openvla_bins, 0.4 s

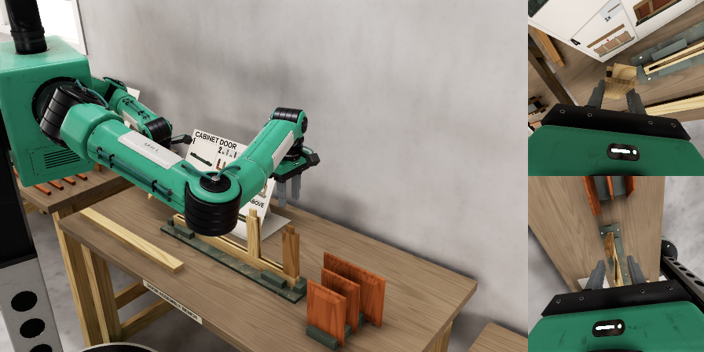R 65 57 1359, 2 89 46, -68 35 -64, 42. L -332 3 1800, 2 70 71, 16 70 -70, 39. Base. Camera 1775, -3 -89 -46

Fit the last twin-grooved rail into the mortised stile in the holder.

128 128 128 128 128 128 97 156 131 94 133 122 71 68 128 128 128
